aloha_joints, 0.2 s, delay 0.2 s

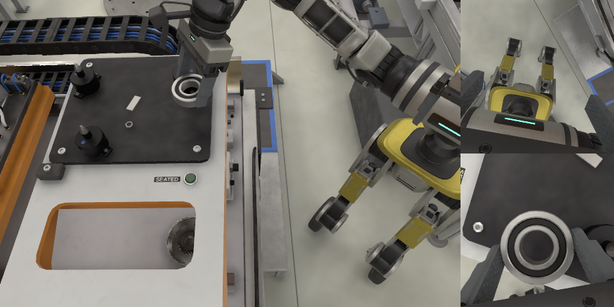R joints -29 127 58 73 -74 99 28, 474 -414 562, 38 -10 -92, -25 -97 0, 72. L joints 142 10 -82 76 -40 113 -98, 280 -3 599, 0 0 -100, 0 -100 0, 110. Torso joints 411. Camera 718 -33 1034, -34 -40 -85, -71 70 -4
[2.484, 0.167, -1.433, 1.334, -0.693, 1.970, -1.715, 1.00, -0.507, 2.216, 1.019, 1.275, -1.298, 1.722, 0.486, 0.65, 0.411]

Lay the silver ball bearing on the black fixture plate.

[2.484, 0.168, -1.433, 1.336, -0.692, 1.970, -1.714, 1.00, -0.696, 2.343, 0.981, 0.809, -1.283, 1.630, 0.169, 0.56, 0.411]
